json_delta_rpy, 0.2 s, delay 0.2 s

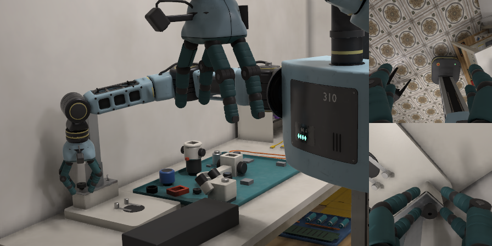R 431 -598 87, -3 -14 -99, 97 -26 0, 30, tips 18 -23 131, 19 23 131, -19 23 131, -19 -23 131. L 494 237 430, 0 0 -100, 0 -100 0, 112, tips 19 66 131, 19 -66 131, -19 -66 131, -19 66 131. Base. Camera 887 901 567, -45 -87 -20, -88 47 -5

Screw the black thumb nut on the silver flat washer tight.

{"right": {"position": {"x": 3.2, "y": -2.5, "z": 0.0}, "rotation": {"roll": -0.1, "pitch": 0.2, "yaw": -13.0}, "grip": 0.12, "thumb": {"thumb_x": 0.0, "thumb_y": 3.8, "thumb_z": 0.0}, "index": {"index_x": 0.0, "index_y": -4.3, "index_z": 0.0}, "middle": {"middle_x": 0.0, "middle_y": 2.2, "middle_z": 0.4}, "ring": {"ring_x": 0.0, "ring_y": -1.7, "ring_z": -0.8}}}
